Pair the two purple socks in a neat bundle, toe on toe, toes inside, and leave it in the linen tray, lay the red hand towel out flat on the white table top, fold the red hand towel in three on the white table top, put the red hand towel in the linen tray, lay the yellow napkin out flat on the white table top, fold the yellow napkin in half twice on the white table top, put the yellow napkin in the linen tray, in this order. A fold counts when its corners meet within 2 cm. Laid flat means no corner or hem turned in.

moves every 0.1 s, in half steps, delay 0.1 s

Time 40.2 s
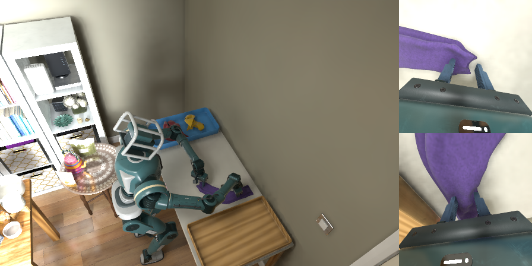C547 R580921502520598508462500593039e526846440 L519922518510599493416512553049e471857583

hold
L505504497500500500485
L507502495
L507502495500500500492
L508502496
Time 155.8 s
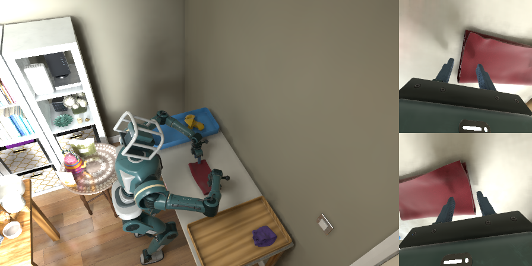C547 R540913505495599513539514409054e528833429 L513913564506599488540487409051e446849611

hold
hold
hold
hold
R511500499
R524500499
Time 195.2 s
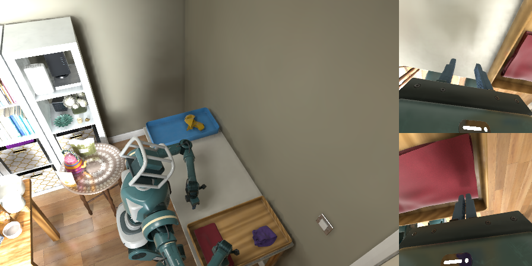C547 R542906380488599494540499408004e502832327 L504905469499600502540502408044e490847542

R503444558505500491500
R502446562505500491500
R504450561505500491500
R503458552504500493500
R502472538502500494500
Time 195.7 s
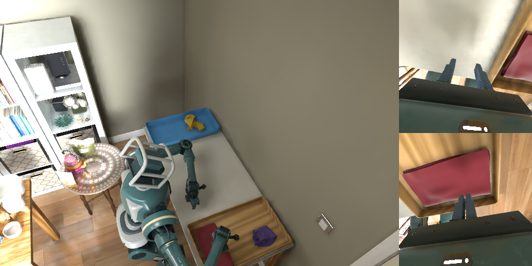C547 R542892395496600498540500408004e509832330 L504905469499600502540502408044e490847542

R501482527501500496500
R500490513
hold
hold
hold
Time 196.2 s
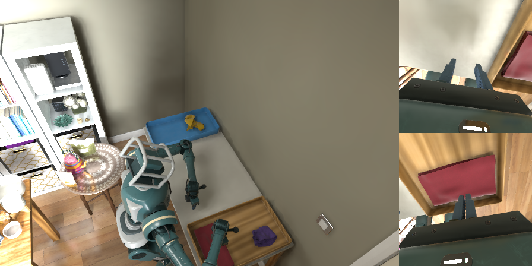C547 R543887401500600499540499408004e513832333 L504905468499600502540502408044e490847542

B500501500
B500504500
B500509500
B500514500
B500518500
B500521500
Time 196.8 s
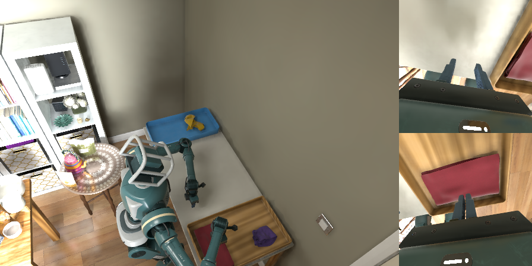C547 R541887405500600499540499408004e512832336 L503905472499600502540503408044e489847545

B500525500
B500529500
B500532500
B500534500
B500535500
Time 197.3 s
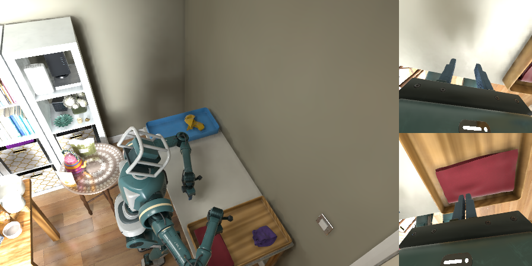C547 R536887419500600499539499408004e507832349 L498905486499600502540502408044e484847558

B500537500
B500538500
B500539500
B500538500
B500538500
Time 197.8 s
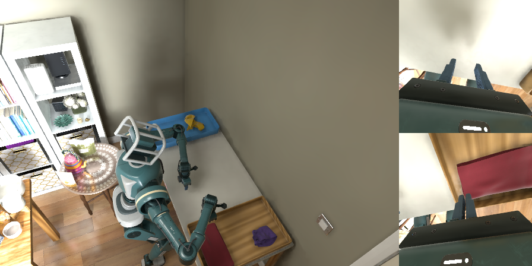C547 R529887438500600499540499408004e500832367 L490905505499600502540502408044e477847576

B500537500
B500535500
B500532500
B500529500
B500526500
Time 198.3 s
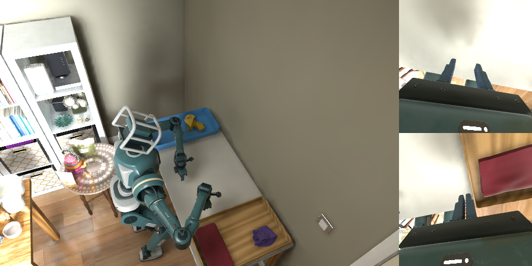C547 R522887455500600499540499408004e493832385 L484905522499600502540502408044e470847594

B500523500
B500519500
B500515500
B500510500
B500505500
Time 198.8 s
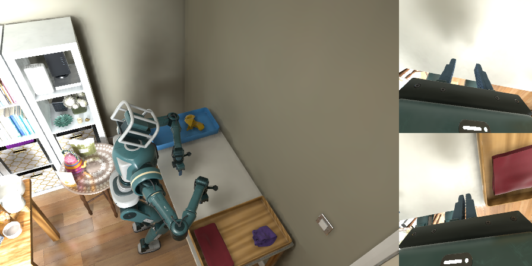C547 R518887465500600499540499408004e489832396 L480905532499600502540502408044e466847605

hold
hold
hold
hold
L499498507500502500500
L501494517500504500500
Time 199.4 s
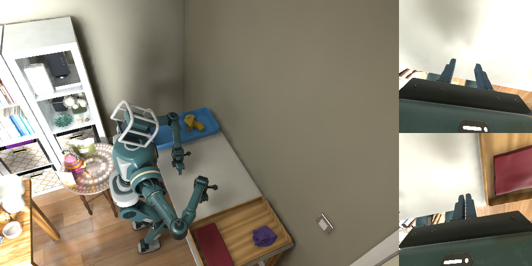C547 R518887465500600499540499408004e488832397 L480905533499600502540502408044e465847606

L503486531500508500500
L501482543500512500500
L501478558500516500500
L502474569500518500500
L504470579500520500500
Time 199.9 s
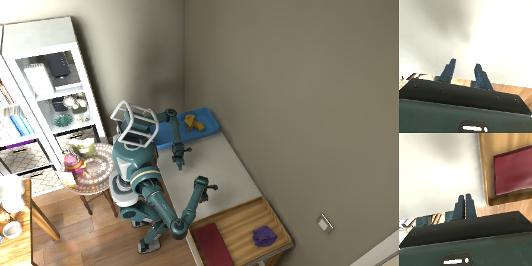C547 R518887465500600499539499408004e488832397 L480901542500600502532502405044e460844614

L503470586500522500500
L505470593502524501500
L504472598502526501500
L504472600500526500500
L503474602500526500500
